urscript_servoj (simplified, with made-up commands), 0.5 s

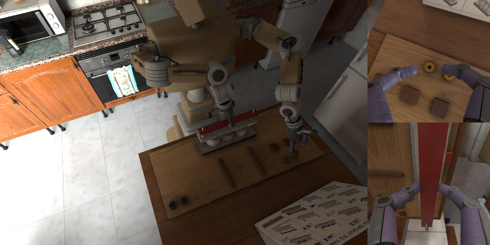R joints 116 0 -103 80 -67 29 -4, 401 0 174, -1 23 -97, -100 -1 1, 24, tips 0 -20 146, 0 20 146. L joints 104 10 -126 62 -59 -4 -101, 618 263 87, 49 22 -85, 40 -92 0, 36, tips 0 27 131, 0 -25 131. Torso joints 525. Base. Camera 860 -330 963, -55 14 -82, 35 94 -7
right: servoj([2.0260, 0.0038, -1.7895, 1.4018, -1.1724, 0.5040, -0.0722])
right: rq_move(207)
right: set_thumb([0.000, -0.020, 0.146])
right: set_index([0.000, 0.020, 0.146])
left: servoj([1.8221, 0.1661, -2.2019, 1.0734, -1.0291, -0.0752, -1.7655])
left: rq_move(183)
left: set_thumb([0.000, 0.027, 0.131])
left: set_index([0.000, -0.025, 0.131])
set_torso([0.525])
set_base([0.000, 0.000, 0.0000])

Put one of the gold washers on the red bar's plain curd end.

right: servoj([2.0266, 0.0050, -1.7896, 1.4023, -1.1737, 0.5042, -0.0726])
right: rq_move(237)
right: set_thumb([0.000, 0.001, 0.137])
right: set_index([0.000, -0.010, 0.131])
left: servoj([1.6895, 0.1497, -2.1678, 0.9461, -0.9819, -0.1268, -1.8453])
left: rq_move(186)
left: set_thumb([0.000, 0.025, 0.130])
left: set_index([0.000, -0.026, 0.131])
set_base([0.000, 0.000, 0.0001])
